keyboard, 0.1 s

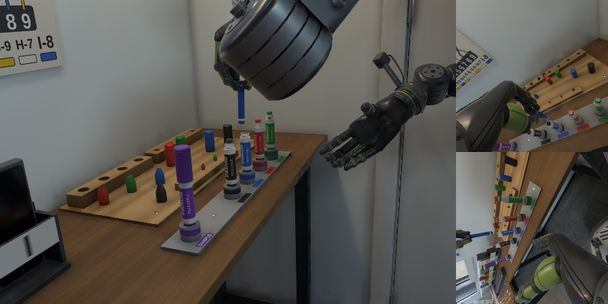R 200 212 743, -67 -8 -74, -49 79 37, 96, tips 15 -12 123, 21 106 124, 4 106 125, -13 107 122, -28 104 102. L 16 113 754, -4 100 2, 95 4 -32, 3, tips 15 -36 124, 24 -55 126, 6 -53 125, -10 -43 56, -22 -42 51. Camera 1045, -2 30 95, 100 6 0

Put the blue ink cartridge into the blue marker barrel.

L> d2 f3 s4 x3
